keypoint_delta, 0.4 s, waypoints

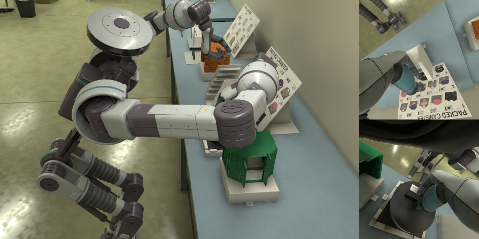R 212 793 1218, 0 100 0, -100 0 -4, 12, tips 22 44 154, 31 75 154, 6 77 155. L 227 655 1573, 88 47 5, 45 -87 22, 3, tips 21 -41 153, 24 -75 155, 9 -54 93. Base. Camera 933, 0 55 83, 100 0 0

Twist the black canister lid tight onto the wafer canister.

R494508503487500500510500500t504531488i499481492m500490495 L500500500t500499500i500499500m500500500 B500500500
